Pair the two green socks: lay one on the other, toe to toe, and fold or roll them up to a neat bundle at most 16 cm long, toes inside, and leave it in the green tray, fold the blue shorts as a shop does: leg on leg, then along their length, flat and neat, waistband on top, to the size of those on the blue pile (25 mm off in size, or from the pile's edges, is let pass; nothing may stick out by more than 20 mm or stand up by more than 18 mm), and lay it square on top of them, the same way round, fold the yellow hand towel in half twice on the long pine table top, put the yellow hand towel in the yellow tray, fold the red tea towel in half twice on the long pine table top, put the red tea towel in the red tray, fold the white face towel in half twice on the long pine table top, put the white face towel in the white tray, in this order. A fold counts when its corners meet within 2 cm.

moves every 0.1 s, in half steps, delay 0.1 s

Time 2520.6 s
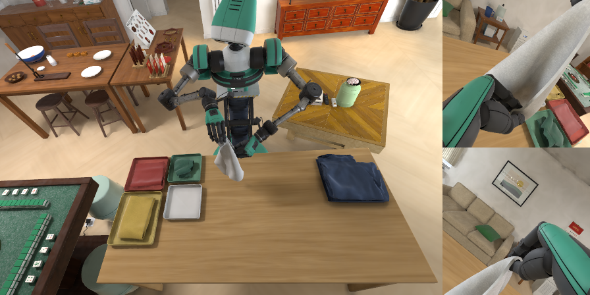C552 R487674400514581443518441421000t515537625i520551626m504549627r488547622l472549610e410686489 L495719419410541516513490599000t513463625i518447626m504450625r488453622l472451609e606696491

R500504511 L528488500490502485500
R499504513503500501500 L537484501485502478500
R497506516504500500500 L540480500484502474500
R496508517 L541478502484500474500
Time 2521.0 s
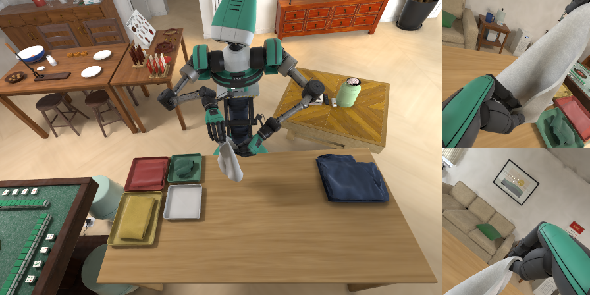C552 R486674402513582444519442421000t515537625i520551626m504549627r488547622l472549610e410686490 L501717419415552514514496599000t513463625i518447626m504450625r488453622l472451609e609692492

R496508518503500501500 L537478503482502475500
R496508518504500500500 L536476506482502475500
R497508520504500500500 L536474506482500475500
R496510518504500500500 L535474508482500475500
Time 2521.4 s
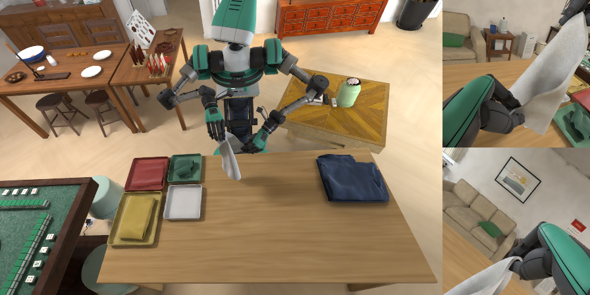C552 R486676406513583446519445419000t515537625i520551626m504549627r488547622l472549610e408687491 L510713419427568506514507599000t514463625i518447626m504450625r488453622l472451609e614687495

R497510520505500502500 L531472510482500475500
R499510520505500502500e489494506 L531472510481498473500
R500510522504500500500 L531470510481498473500
R498512522504502500500 L528468511482496475500
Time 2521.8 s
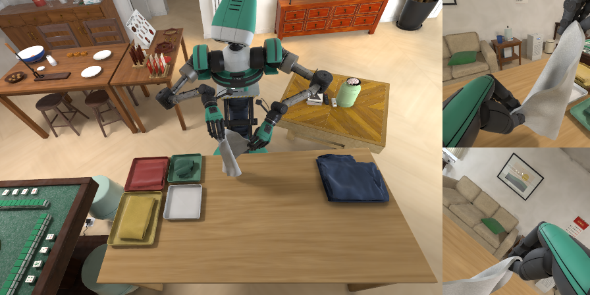C552 R485679410512585449519447417000t515537625i520551626m504549627r488547622l472549610e406686493 L518708420441581495516518597000t514463625i518447626m504450626r488453622l472451609e618682497

R497514520505502502500 L527464509482496475500
R500514522505502502500 L524464508482496475500e508474505
R498514522507502502500 L522466509482496475500e508474504
R498514524 L521468511482494475500
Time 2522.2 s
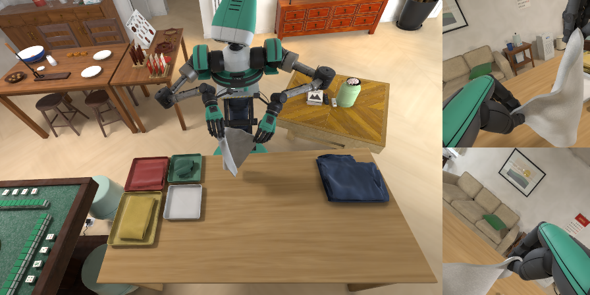C552 R485682415511587451519450415000t515537625i520551626m504549627r488547622l472549610e404687494 L525701421458589482517528595000t514463625i518447626m504450626r488453622l472451609e621677499

R498516524504502500500 L518468513482494475500
R499514526504502500500 L515466511482494475500
R499516526507502502500 L513468512483492477500
R500516523 L511472511484492480500
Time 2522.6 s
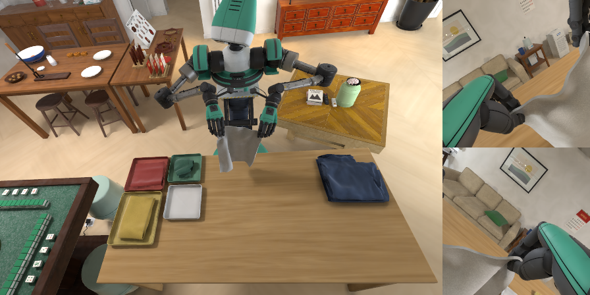C552 R484685420510588454518453413000t515537625i520551626m504549627r488547622l472549610e403688496 L529694423475591468519537591000t514463625i518447626m504450626r488453622l472451609e621674499

R499514520504500500500 L507476508487494483500
R499510513 L504484505491496488500
R499504509 L501490504495498491500
hold
